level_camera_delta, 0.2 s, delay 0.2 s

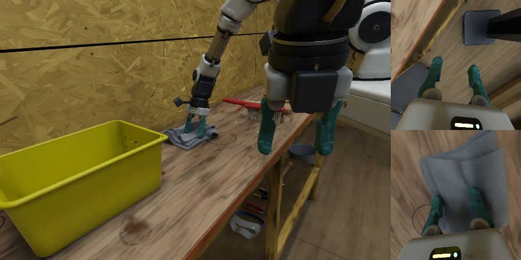R -28 303 754, -25 94 -21, -73 -5 68, 50. L 108 121 248, 3 98 17, 98 0 -18, 50. Camera 331, -3 37 93, 100 7 0

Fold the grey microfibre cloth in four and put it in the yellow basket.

R501507499501500501499 L500500500
